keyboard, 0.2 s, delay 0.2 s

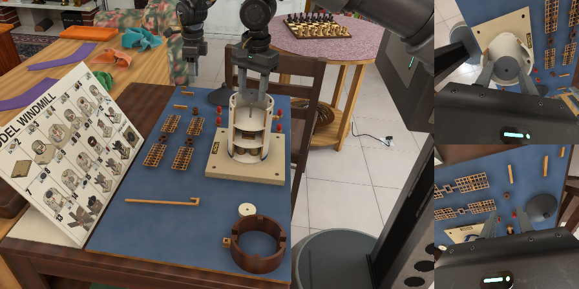R -73 498 1026, 0 100 0, 14 0 99, 40. L 95 426 781, 0 100 0, -78 0 62, 51. Base. Camera 661, 1 61 79, 100 -1 0

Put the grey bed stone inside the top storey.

L> f2 x10
